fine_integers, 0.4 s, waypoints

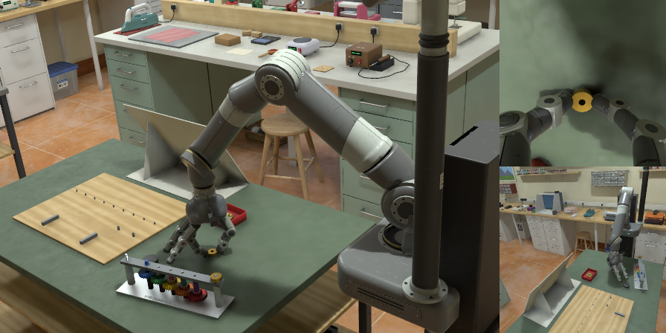R 621 107 24, 0 0 -100, 57 82 0, 21, tips 0 -24 176, 30 121 160, 0 20 178, -30 121 160. Base. Camera -591 1182 1042, 63 -65 -43, -74 -66 -8
62096,10724,2358,-9461,-29916,20,2089,0,-2403,17556,3034,12072,16037,0,2015,17764,-3035,12079,16038,0,0,0

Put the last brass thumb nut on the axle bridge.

62188,10959,7108,-9562,-29927,-21,589,0,-1004,17057,3034,10819,16935,0,-122,16951,-3034,10825,16937,3,5,3
